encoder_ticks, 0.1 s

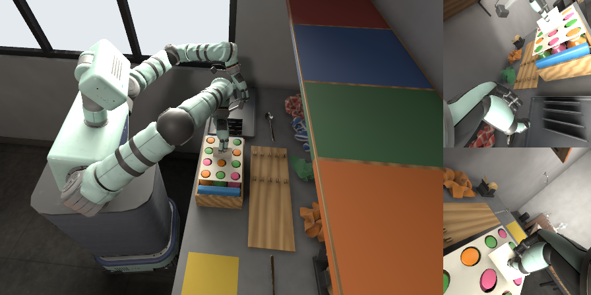R joints 142 19 -111 75 -113 142 -78, 493 -19 960, -5 -12 -99, -2 -99 13, 0, tips 13 34 104, 17 45 105, 3 44 106. L joints 73 77 -37 94 126 -85 6, 585 275 944, 0 0 -100, -62 79 0, 26, tips 13 -20 105, 18 -58 106, 3 -59 105. Torso joints 133. Base. Camera 449 -569 1645, 5 63 -77, 100 -6 1
3661,2266,781,2904,763,3666,1159,0,13,34,104,17,45,105,3,44,106,2882,2927,1632,3122,3483,1085,2116,26,13,-20,105,18,-58,106,3,-59,105,133,0,0,2048

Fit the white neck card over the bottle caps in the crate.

3657,2265,782,2904,762,3664,1163,0,13,62,89,16,26,95,5,32,100,2881,2927,1632,3122,3483,1085,2116,26,13,-20,104,18,-58,106,3,-59,105,133,0,0,2048
